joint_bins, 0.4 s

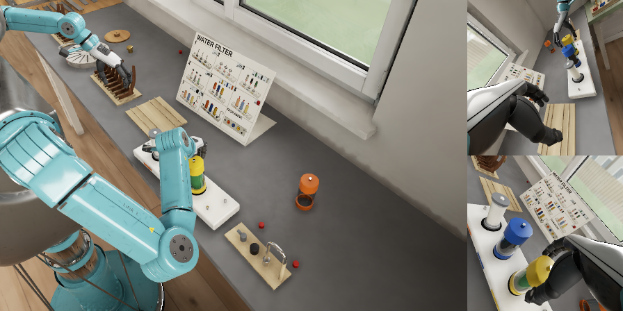R joints 23 47 -41 126 30 -71 32, 409 -183 153, 0 -1 -100, 92 40 0, 77, tips 15 0 125, 24 92 125, 6 93 125. L joints 73 73 -81 117 87 -47 -14, 422 253 234, 0 0 -100, -58 82 0, 62, tips 15 -8 125, 24 -85 126, 6 -85 126. Torso joints 385. Base. Camera 2 -773 948, 48 49 -73, 71 -70 0

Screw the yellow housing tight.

153 146 114 102 216 167 15 205 128 128 128 128 128 128 128 128 128 128 128 128 128 128 128 128 166 128 128 128 128 128 128 128 128 128 128 128 128 128
